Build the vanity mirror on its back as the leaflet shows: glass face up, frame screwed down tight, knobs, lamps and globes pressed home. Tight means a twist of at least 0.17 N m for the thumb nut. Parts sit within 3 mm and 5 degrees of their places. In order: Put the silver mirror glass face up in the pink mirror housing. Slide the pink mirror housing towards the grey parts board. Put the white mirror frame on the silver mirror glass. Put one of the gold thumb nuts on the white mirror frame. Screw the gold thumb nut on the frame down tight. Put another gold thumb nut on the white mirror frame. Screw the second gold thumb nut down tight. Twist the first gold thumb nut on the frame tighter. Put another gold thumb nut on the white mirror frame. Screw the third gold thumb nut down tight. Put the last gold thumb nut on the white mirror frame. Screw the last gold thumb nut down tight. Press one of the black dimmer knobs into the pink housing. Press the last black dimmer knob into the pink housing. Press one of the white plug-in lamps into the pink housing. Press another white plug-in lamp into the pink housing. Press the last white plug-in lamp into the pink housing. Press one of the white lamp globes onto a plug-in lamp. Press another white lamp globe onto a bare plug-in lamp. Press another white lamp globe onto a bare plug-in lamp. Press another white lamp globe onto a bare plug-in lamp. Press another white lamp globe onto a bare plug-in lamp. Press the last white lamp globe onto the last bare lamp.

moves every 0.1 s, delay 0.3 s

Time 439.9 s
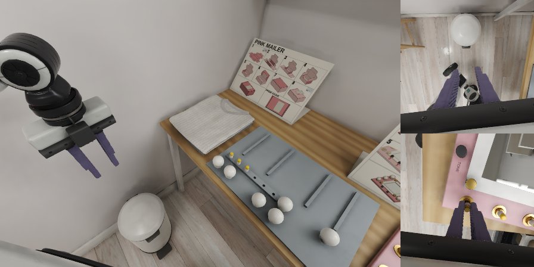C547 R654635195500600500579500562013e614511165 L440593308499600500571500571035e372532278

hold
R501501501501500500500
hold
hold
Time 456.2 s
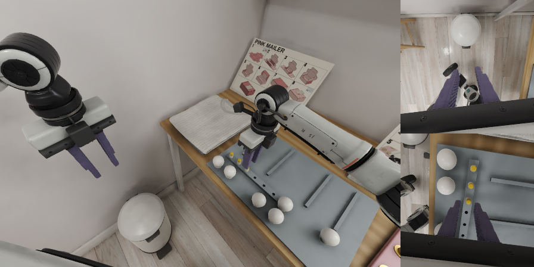C547 R543630334500600500579500562030e586568273 L440593308499600500571500571035e372532278

R501504500
R501508501
R501512501
R500514501
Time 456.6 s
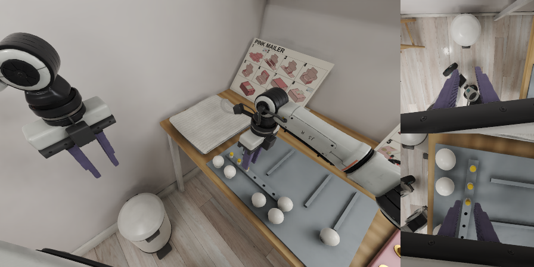C547 R543631334500600500579500562030e586568272 L440593308499600500571500571035e372532278

R500514500
R500513500
R500510501
R500507501
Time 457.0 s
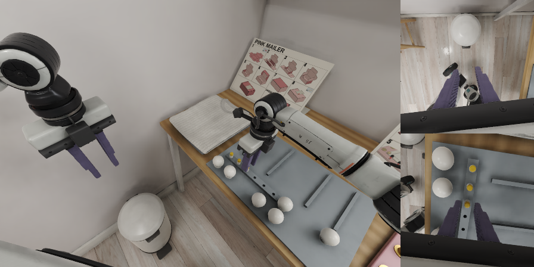C547 R543636334499600500579500562030e585570272 L440593308499600500571500571035e372532278

hold
hold
hold
R500500500500500500470
